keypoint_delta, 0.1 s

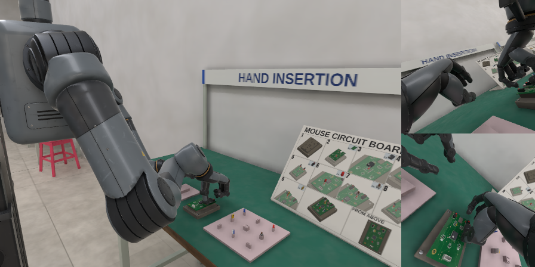R 49 433 802, 4 100 3, 76 -5 64, 14, tips 17 26 107, 26 67 109, 6 44 75, -13 40 67. L -6 374 928, 88 47 -5, -47 88 -11, 26, tips 17 -26 124, 25 -68 125, 6 -68 124, -13 -41 66. Base. Camera 460, 0 24 97, 100 0 0

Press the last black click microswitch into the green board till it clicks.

R499500499503499504496500498t500500500i500500500m500500500r500500500 L500500500t500500500i500500500m500500500r500500500 B500500500
